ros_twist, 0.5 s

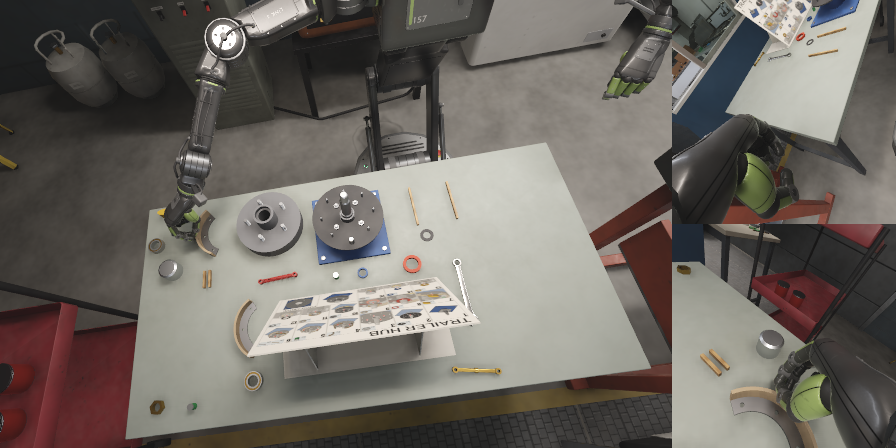R 473 -745 912, 29 2 -96, 32 -94 8, 0, tips 16 48 118, 22 56 122, 6 55 121, -10 40 64, -21 39 58. L 322 396 1016, 0 1 -100, -76 64 0, 8, tips 18 -31 106, 18 -63 108, 7 -43 74, -10 -40 66, -22 -39 60. Base. Camera 893 -296 1761, -41 -5 -91, 13 99 -11

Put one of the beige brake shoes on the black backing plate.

right_twist: {linear: {x: 0.005, y: -0.006, z: -0.058}, angular: {x: 0.00, y: 0.00, z: -0.02}}
right_gripper: {position: 0.020}
right_thumb: {thumb_x: -0.003, thumb_y: -0.040, thumb_z: 0.016}
right_index: {index_x: 0.003, index_y: 0.020, index_z: 0.009}
right_middle: {middle_x: 0.000, middle_y: 0.020, middle_z: 0.010}
right_ring: {ring_x: 0.000, ring_y: 0.000, ring_z: 0.004}
right_little: {little_x: 0.000, little_y: 0.000, little_z: 0.004}
left_twist: {linear: {x: 0.001, y: 0.000, z: 0.000}, angular: {x: 0.00, y: 0.00, z: 0.00}}
left_gripper: {position: 0.007}
left_thumb: {thumb_x: 0.000, thumb_y: 0.000, thumb_z: 0.000}
left_index: {index_x: 0.000, index_y: 0.000, index_z: 0.000}
left_middle: {middle_x: 0.000, middle_y: 0.000, middle_z: 0.000}
left_ring: {ring_x: 0.000, ring_y: 0.000, ring_z: 0.000}
left_little: {little_x: 0.000, little_y: 0.000, little_z: 0.000}
cmd_vel: {linear: {x: 0.000, y: 0.000}, angular: {z: 0.000}}
